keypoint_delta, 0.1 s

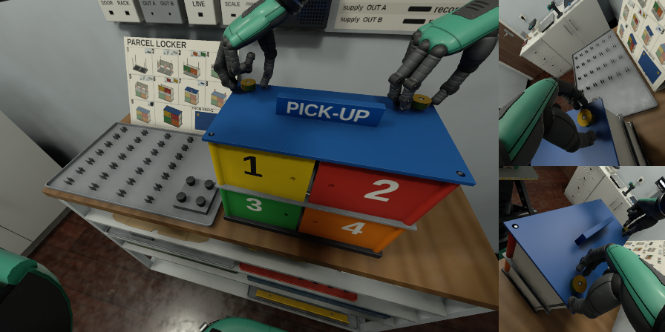R 275 188 310, 0 100 0, -99 0 -11, 44, tips 15 17 124, 24 76 125, 6 76 125, -9 40 66, -21 39 60. L -9 188 391, 0 100 0, 100 0 -7, 44, tips 15 -17 124, 24 -76 125, 6 -77 126, -10 -40 66, -21 -39 59. Base. Head 15 40. Camera 479, -3 74 67, 100 4 0

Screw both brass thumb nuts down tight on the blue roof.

R500500500495500500504500501t500502500i500498500m500498500r500499499l500500500 L500500500496500500505500500t500498500i500502500m501502500r500500500l500500500 B500500500
